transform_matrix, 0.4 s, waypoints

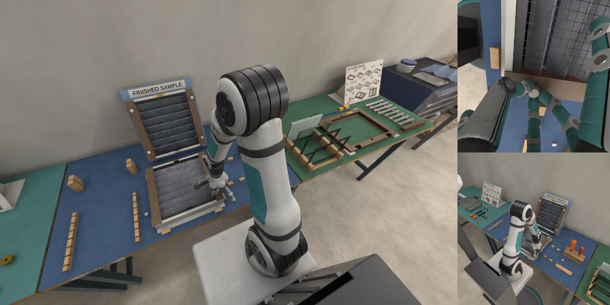R 409 42 70, -1 0 -100, 70 -71 0, 14, tips 0 -15 146, 105 -35 135, 9 12 146, -9 12 146, -105 -34 135. Base. Camera 13 156 845, 59 -26 -76, -40 -92 0
matrix: 0.711 0.703 -0.006 0.409 0.703 -0.711 -0.003 0.042 -0.006 -0.002 -1.000 0.070; gripper: 0.014; thumb: 0.000 -0.015 0.146; index: 0.105 -0.035 0.135; middle: 0.009 0.012 0.146; ring: -0.009 0.012 0.146; little: -0.105 -0.034 0.135
base: 0.000 0.000 0.000

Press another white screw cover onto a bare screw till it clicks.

matrix: 0.711 0.703 -0.006 0.409 0.703 -0.711 -0.003 0.041 -0.006 -0.002 -1.000 0.078; gripper: 0.010; thumb: 0.000 -0.013 0.146; middle: 0.008 0.011 0.146; ring: -0.007 0.011 0.146
